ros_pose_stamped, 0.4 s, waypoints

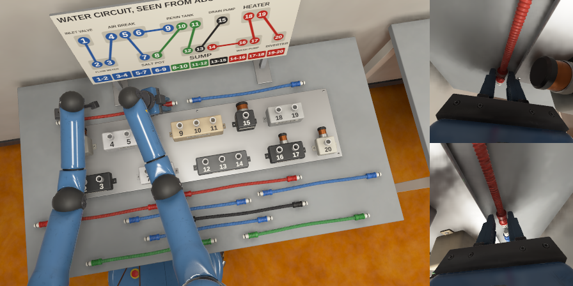R 729 -160 24, 13 -42 -90, 99 2 13, 28. L 725 217 24, 5 43 -90, -100 -2 -6, 26. Base. Camera 270 -270 1361, 21 -4 -98, -16 -99 0
right_pose: {position: {x: 0.7292, y: -0.1601, z: 0.0242}, orientation: {x: 0.693, y: 0.684, z: -0.106, w: 0.201}}
right_gripper: {position: 0.0280}
left_pose: {position: {x: 0.7245, y: 0.2172, z: 0.0235}, orientation: {x: -0.700, y: 0.679, z: 0.134, w: 0.174}}
left_gripper: {position: 0.0264}
base: {forward: 0.0000, left: 0.0000, turn_left: 0.000}

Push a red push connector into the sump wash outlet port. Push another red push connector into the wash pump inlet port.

right_pose: {position: {x: 0.7297, y: -0.1601, z: 0.0197}, orientation: {x: 0.693, y: 0.685, z: -0.104, w: 0.201}}
left_pose: {position: {x: 0.7246, y: 0.2172, z: 0.0192}, orientation: {x: -0.700, y: 0.680, z: 0.133, w: 0.174}}
base: {forward: 0.0000, left: -0.0001, turn_left: 0.000}
